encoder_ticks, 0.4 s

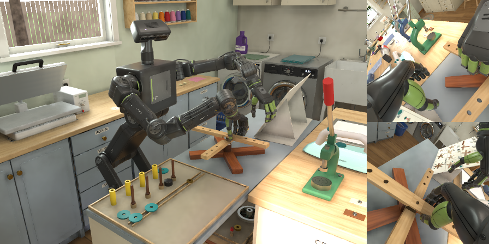R joints 64 16 -38 75 78 -95 -44, 537 -50 101, 0 1 -100, 2 100 1, 25, tips 14 25 124, 20 65 125, 3 66 125, -12 65 121, -28 62 110. L joints 103 31 -96 86 78 -61 39, 601 93 154, 0 0 -100, -94 35 0, 65, tips 15 -7 125, 21 -86 125, 4 -86 126, -12 -87 122, -27 -89 109. Torso joints 403. Base. Camera 1088 -1209 663, -54 76 -36, 82 57 -2
2778,2227,1619,2898,2930,967,1543,25,14,25,124,20,65,125,3,66,125,-12,65,121,-28,62,110,3216,2404,955,3021,2938,1353,2493,65,15,-7,125,21,-86,125,4,-86,126,-12,-87,122,-27,-89,109,403,0,0,2048

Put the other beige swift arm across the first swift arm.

2787,2219,1617,2870,2941,956,1523,10,19,68,105,20,40,115,4,53,120,-12,61,120,-28,62,110,3216,2404,955,3021,2937,1353,2493,65,15,-6,125,21,-87,126,4,-87,125,-12,-87,122,-28,-90,109,403,0,0,2048
